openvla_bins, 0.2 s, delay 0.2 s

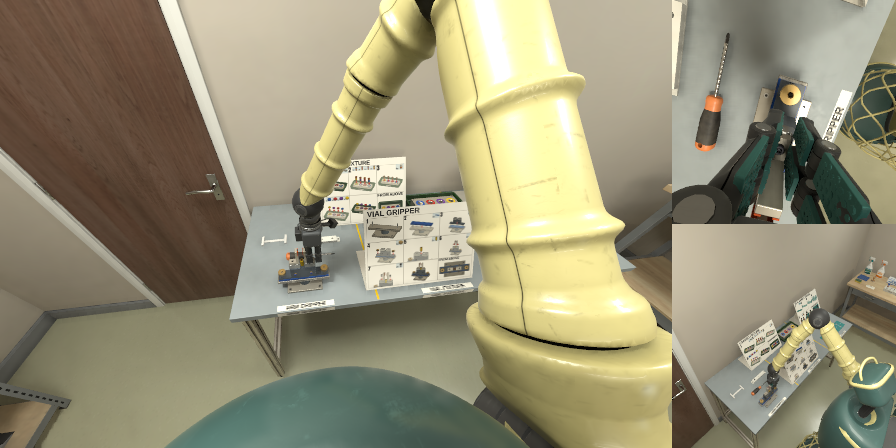R -75 108 763, 0 72 69, 13 68 -72, 14. Camera 750, 0 -73 -68

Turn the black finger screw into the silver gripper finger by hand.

129 125 131 128 128 128 31
